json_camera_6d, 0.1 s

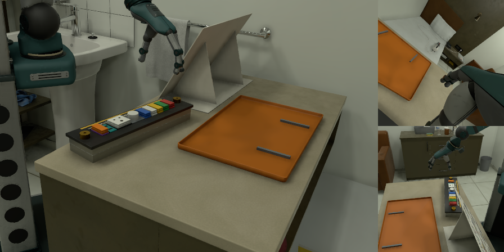R -70 -153 911, -7 91 40, 79 30 -54, 96, tips 15 -12 123, 24 106 124, 6 106 126. Base. Camera 475, 6 -90 -43
{"arm": {"position": [-0.070, -0.153, 0.911], "rotation": [0.610, -0.277, 0.743, 0.789, 0.296, -0.538], "gripper": 0.096, "thumb": [0.015, -0.012, 0.123], "index": [0.024, 0.106, 0.124], "middle": [0.006, 0.106, 0.126]}, "base": [0.000, 0.000, 0.000]}

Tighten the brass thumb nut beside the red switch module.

{"arm": {"position": [-0.100, -0.181, 0.926], "rotation": [0.624, -0.286, 0.727, 0.778, 0.312, -0.546], "gripper": 0.096, "thumb": [0.015, -0.012, 0.123], "index": [0.024, 0.105, 0.124], "middle": [0.006, 0.106, 0.126]}, "base": [0.000, 0.000, 0.000]}
